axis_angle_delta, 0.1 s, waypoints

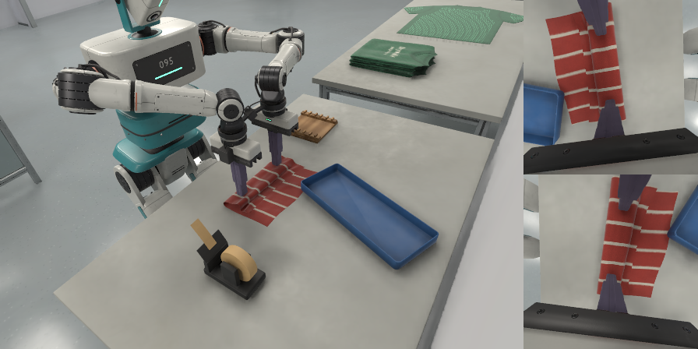R 508 -76 35, 0 0 -100, 99 11 0, 0. L 494 85 34, 0 0 -100, -99 -11 0, 0. Base. Camera 1065 -519 659, -57 53 -63, 73 68 -8

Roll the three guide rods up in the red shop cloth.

right position: 0.9 0.3 -0.3; rotation: -0.01 0.63 -0.78 0.3
left position: 0.9 -0.1 -0.2; rotation: -0.31 0.95 -0.02 0.3
base: 0.0 0.0 0.0
